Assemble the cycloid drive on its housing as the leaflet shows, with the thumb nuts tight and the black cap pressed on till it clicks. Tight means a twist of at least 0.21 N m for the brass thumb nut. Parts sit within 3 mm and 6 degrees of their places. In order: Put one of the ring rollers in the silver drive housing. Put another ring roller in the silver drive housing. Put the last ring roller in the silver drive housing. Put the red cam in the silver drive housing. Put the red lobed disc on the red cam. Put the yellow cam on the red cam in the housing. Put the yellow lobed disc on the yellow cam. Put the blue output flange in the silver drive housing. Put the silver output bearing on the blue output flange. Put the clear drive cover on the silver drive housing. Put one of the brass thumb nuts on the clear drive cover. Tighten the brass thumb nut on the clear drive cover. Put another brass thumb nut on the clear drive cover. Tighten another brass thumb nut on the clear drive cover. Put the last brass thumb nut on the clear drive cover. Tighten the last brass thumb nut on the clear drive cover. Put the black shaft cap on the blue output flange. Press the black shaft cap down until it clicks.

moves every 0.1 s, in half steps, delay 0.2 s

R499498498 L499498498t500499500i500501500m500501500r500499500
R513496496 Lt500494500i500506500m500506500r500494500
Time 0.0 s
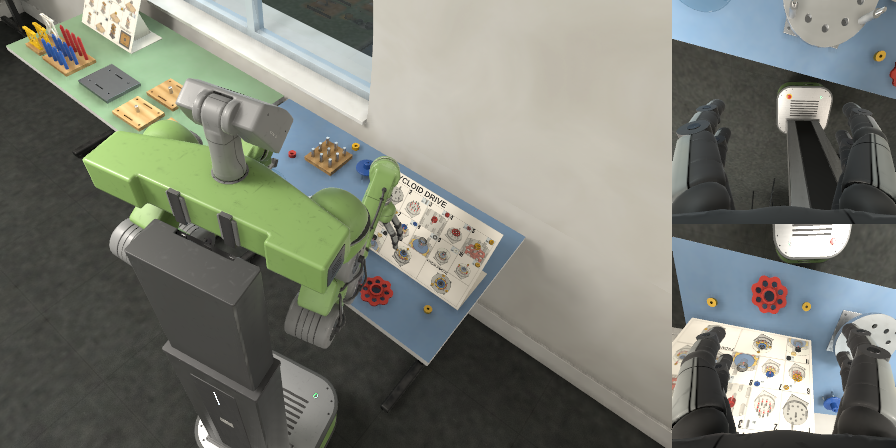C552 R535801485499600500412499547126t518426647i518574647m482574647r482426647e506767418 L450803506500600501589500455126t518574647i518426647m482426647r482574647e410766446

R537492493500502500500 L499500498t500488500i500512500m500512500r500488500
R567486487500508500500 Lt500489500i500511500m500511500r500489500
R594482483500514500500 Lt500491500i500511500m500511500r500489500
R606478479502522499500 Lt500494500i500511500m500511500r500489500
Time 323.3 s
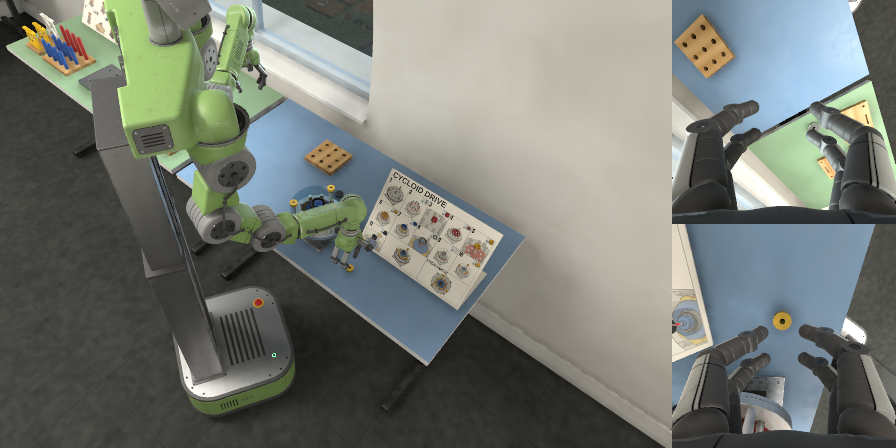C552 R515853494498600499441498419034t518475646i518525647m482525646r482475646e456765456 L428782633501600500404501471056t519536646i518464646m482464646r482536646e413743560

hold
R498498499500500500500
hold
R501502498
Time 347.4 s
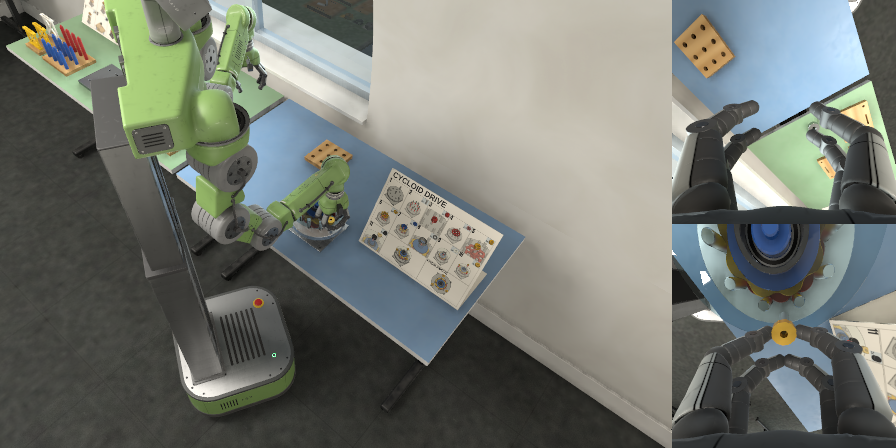C552 R506832515501600500592499540020t518482646i518518647m482506642r482494642e452768459 L428782633501600499404501471056t519536646i518464646m482464646r482536646e413743560

R502498501500466500500t500504499i500494498m500498499r500502499
R507500505500430500500t500499500i500500499m500501500r500499500
R510500508500398500500t500498500i500501500m500501500r500499500
R510500513500382500500t500498500i500501500m500502500r500498500
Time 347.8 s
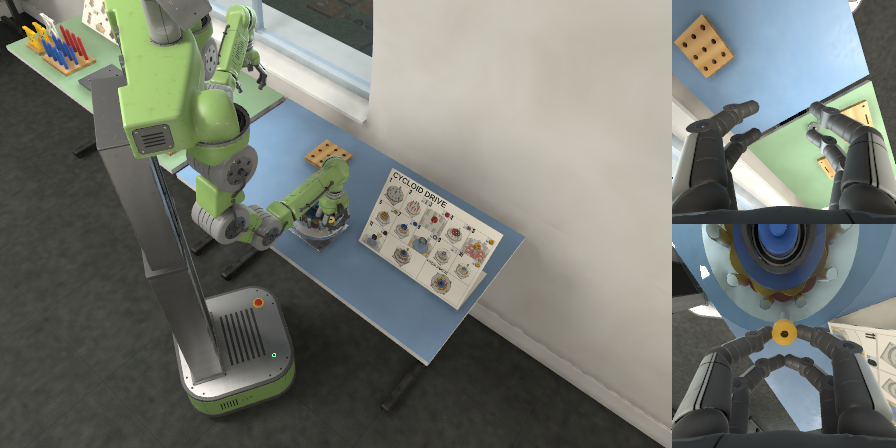C552 R507832516501600500584499555022t518482646i518520647m482507643r482494643e453767460 L428782633501600499404501471056t519536646i518464646m482464646r482536646e413743560

R509500516500380500500t500498500i500501500m500502500r500498500
R504500517500380500500t500495500i500503500m500508501r500492501
R500498517500380500500t500495500m500512503r500488503
R494498515500378500500t500497500i500501500m500512503r500488503
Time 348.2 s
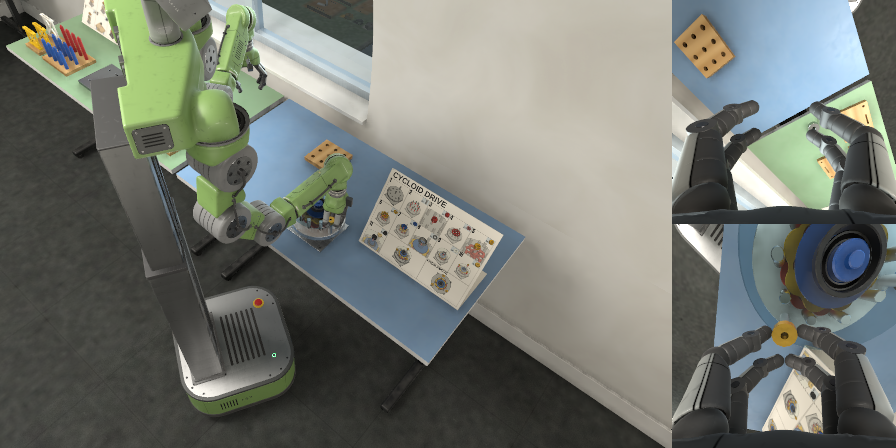C552 R509832521500600501503499600029t518478647i518523647m482510643r482490643e455765463 L428782633501600499404501471056t519536646i518464646m482464646r482536646e413743560

R490498513502378501500t501500500m500508502r500491502
R487498512500380500500t500501500m500505501r500495501e500484504
R484496509500380500500t500501500r500497501
R481498505500378500500
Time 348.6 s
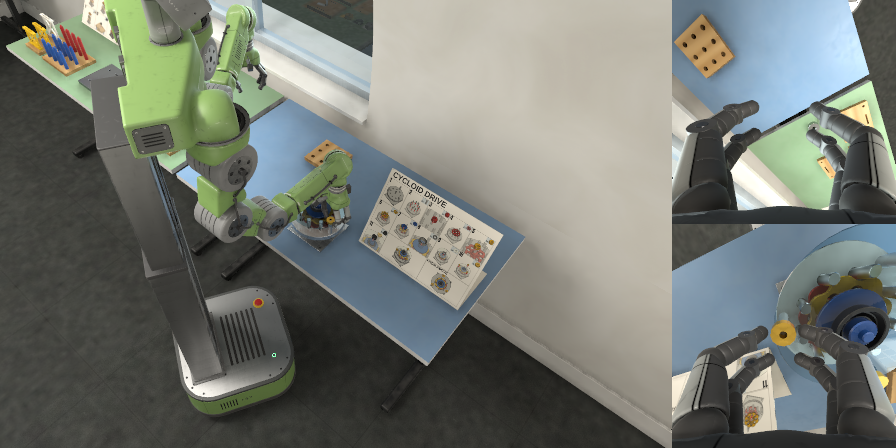C552 R506832525499600501432499573033t518475647i518524647m482521646r482478646e456763464 L428782633501600499404501471056t519536646i518464646m482464646r482536646e413743560

R480500501502380501500
R481498499502380501500
R481498493500380500500
R483498489500380500500
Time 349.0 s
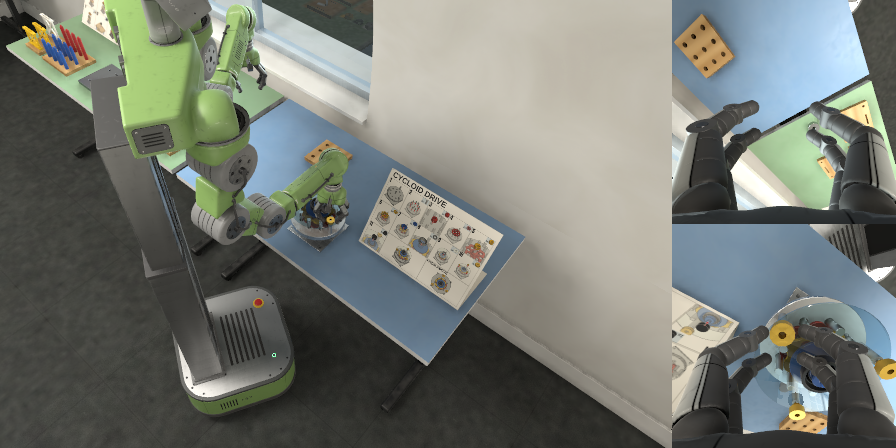C552 R501832526499600500400499494032t518476647i518524647m482523646r482476646e454761464 L428782633501600499404501471056t519536646i518464646m482464646r482536646e413743560

R484498485500380500500
R489500483500380500500
R492500482500380500500
R495500481502380501500
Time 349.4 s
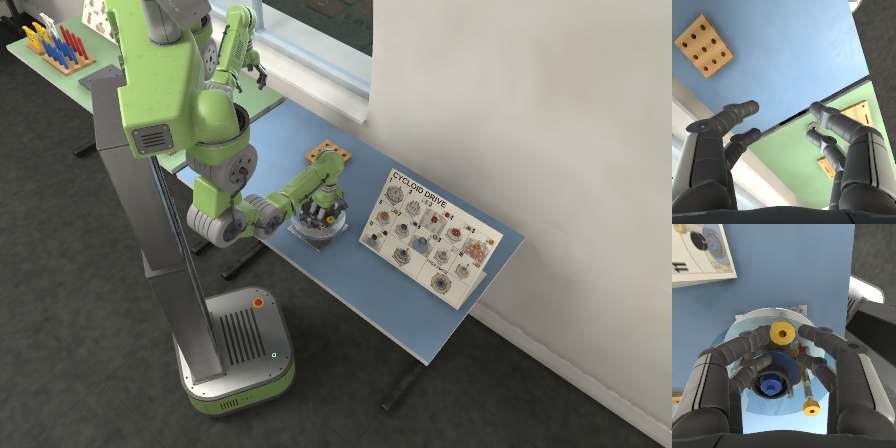C552 R497832522499600499442498419032t518476647i518524647m482523646r482476647e452760461 L428782633501600499404501471056t519536646i518464646m482464646r482536646e413743560

R497498480502378501500e494484489
R502500479500378500500
R507500481500380500500
R511500483500380500500
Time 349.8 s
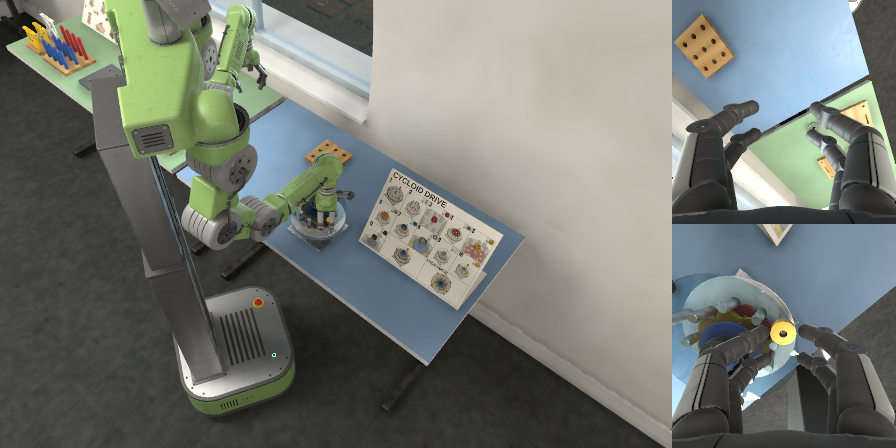C552 R497832517500600499526499404032t518476647i518524647m482523646r482476647e451757459 L428782633501600499404501471056t519536646i518464646m482464646r482536646e413743560

R514498486500378500500
R516498491500378500500
R515498495500388500500
R510498497501430498500
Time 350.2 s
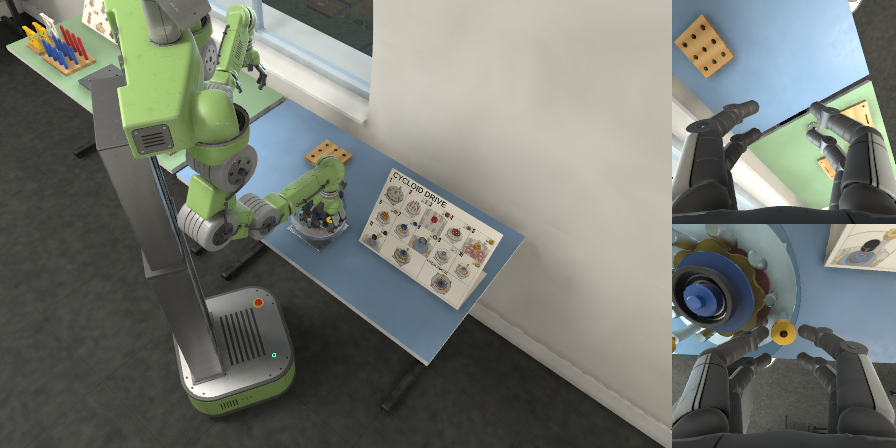C552 R501832514501600499592499460032t518476647i518524647m482523646r482476647e452755459 L428782633501600499404501471056t519536646i518464646m482464646r482536646e413743560

R501498496500474500500
R499498497500496500500
hold
R499500497t500503500i500496499m500498500r500503500
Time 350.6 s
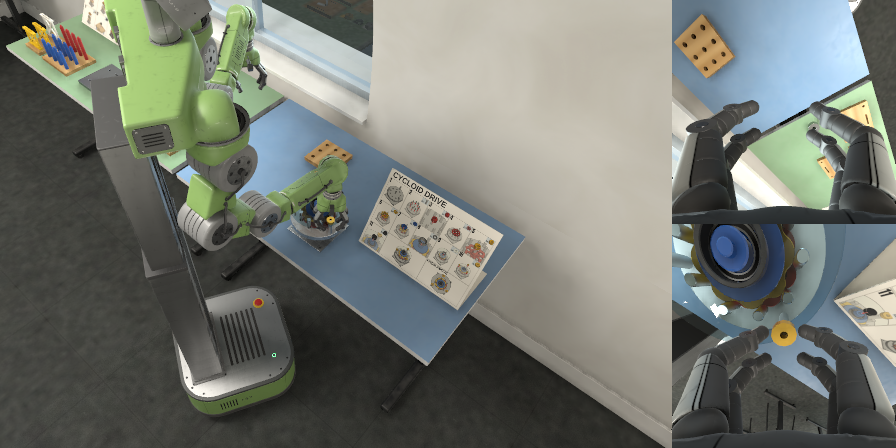C552 R504832514501600499600499501032t518476647i518524647m482523646r482476647e453754460 L428782633501600499404501471056t519536646i518464646m482464646r482536646e413743560

R500500496502502501500t500505500i500494499m500496500r500505500
R500500496502504501500t500505500
R497500497500508500500t500505500i500495500m500496500r500505500
R495500496500516500500t501500500i500501500m500496500r500505500
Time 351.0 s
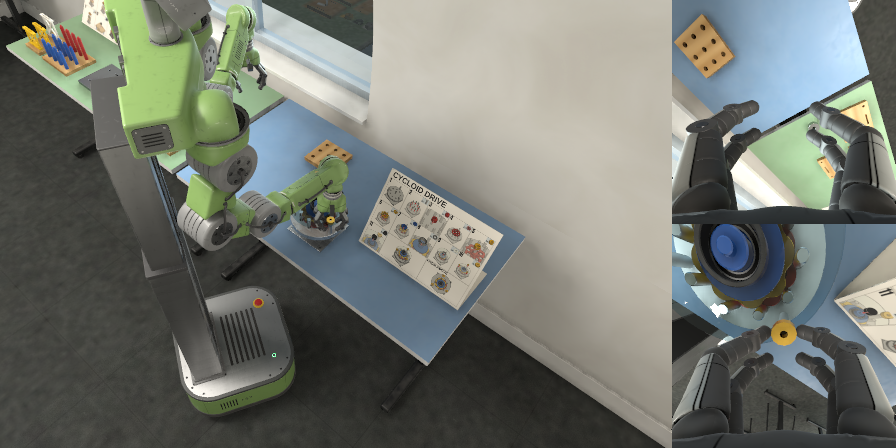C552 R504832514501600500600499499024t518480647i518520646m482520646r482481647e453754459 L428782633501600499404501471056t519536646i518464646m482464646r482536646e413743560

R494498498500530500500t500499500m500496501
R492498499500550500500t500502499i500498499m500501500r500501499
R489498502500578500500t500512496i500484495m500488495r500512495
R485500505500602500500t500521491i500472488m500476488r500524488
